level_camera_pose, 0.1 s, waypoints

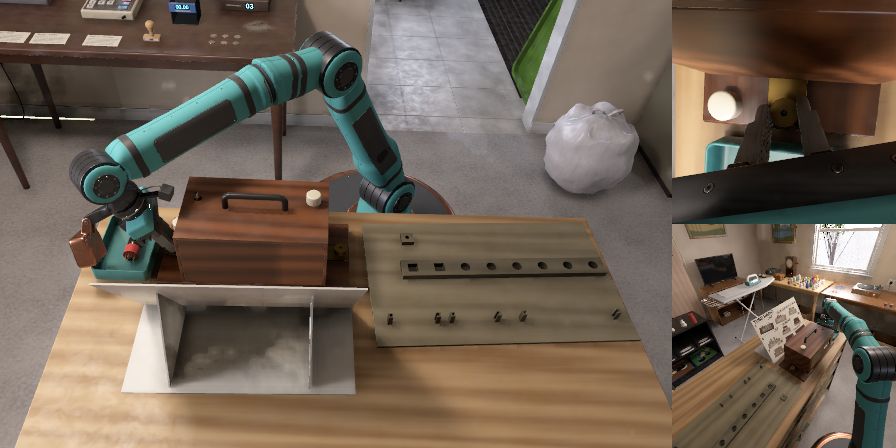R -302 909 804, 43 89 12, 28 -1 -96, 25. Camera 954, 4 72 69, 100 -5 0
R424727451543589512528499404025

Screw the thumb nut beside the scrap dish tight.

R425727452541589481457500410017
